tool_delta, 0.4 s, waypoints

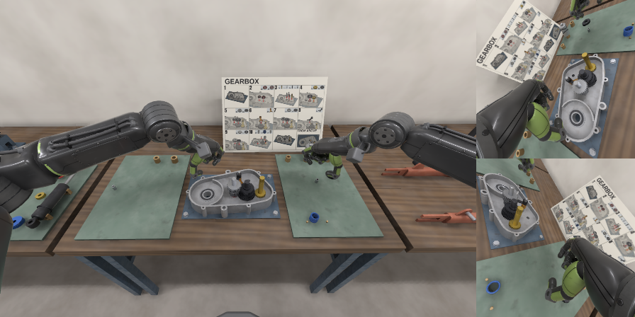R 246 429 405, 0 100 -1, -65 1 76, 29, tips 15 16 107, 16 77 107, 6 43 74, -10 40 66, -21 39 59. L -91 411 387, -8 100 -5, -63 -9 -77, 25, tips 16 -19 107, 16 -74 107, 6 -43 74, -10 -40 65, -21 -39 59. Base. Head 0 43. Camera 536, 0 68 73, 100 0 0

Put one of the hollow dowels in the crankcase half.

R441493522502500534501t500500500i500500500m500500500r500500500l500500500 L391573534502504474493t501494499i501506499m500500500r500500500l501501500 B500500500 E501500
